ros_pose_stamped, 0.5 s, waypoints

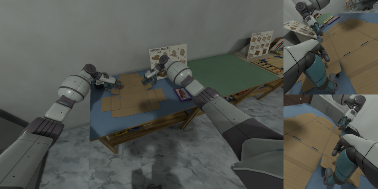R 826 -232 36, 0 10 -99, 0 99 10, 29, tips 25 23 136, 25 89 135, 8 55 93. L 827 87 36, 0 -11 -99, 0 99 -11, 29, tips 25 -22 137, 25 -89 135, 9 -54 93. Base. Head -13 48. Camera 189 -18 646, 65 -15 -75, -23 -97 0
right_pose: {position: {x: 0.8262, y: -0.2325, z: 0.0358}, orientation: {x: -0.002, y: -0.999, z: -0.052, w: 0.002}}
right_gripper: {position: 0.0287}
right_thumb: {thumb_x: 0.0251, thumb_y: 0.0226, thumb_z: 0.1361}
right_index: {index_x: 0.0252, index_y: 0.0889, index_z: 0.1351}
right_middle: {middle_x: 0.0082, middle_y: 0.0546, middle_z: 0.0929}
left_pose: {position: {x: 0.8274, y: 0.0866, z: 0.0361}, orientation: {x: 0.002, y: 0.998, z: -0.057, w: 0.002}}
left_gripper: {position: 0.0292}
left_thumb: {thumb_x: 0.0249, thumb_y: -0.0220, thumb_z: 0.1365}
left_index: {index_x: 0.0249, index_y: -0.0888, index_z: 0.1351}
left_middle: {middle_x: 0.0086, middle_y: -0.0544, middle_z: 0.0935}
base: {forward: 0.0000, left: 0.0000, turn_left: 0.000}
head: {pan: -0.229, tilt: 0.846}

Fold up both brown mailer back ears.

right_pose: {position: {x: 0.8260, y: -0.1761, z: 0.0655}, orientation: {x: 0.001, y: -0.997, z: -0.083, w: 0.005}}
right_gripper: {position: 0.0194}
right_thumb: {thumb_x: 0.0240, thumb_y: 0.0323, thumb_z: 0.1305}
right_index: {index_x: 0.0252, index_y: 0.0890, index_z: 0.1351}
right_middle: {middle_x: 0.0081, middle_y: 0.0546, middle_z: 0.0928}
left_pose: {position: {x: 0.8262, y: 0.0300, z: 0.0668}, orientation: {x: 0.002, y: 0.996, z: -0.089, w: -0.001}}
left_gripper: {position: 0.0195}
left_thumb: {thumb_x: 0.0243, thumb_y: -0.0324, thumb_z: 0.1311}
left_index: {index_x: 0.0249, index_y: -0.0885, index_z: 0.1343}
left_middle: {middle_x: 0.0084, middle_y: -0.0544, middle_z: 0.0939}
base: {forward: -0.0002, left: 0.0001, turn_left: 0.000}
head: {pan: -0.228, tilt: 0.845}
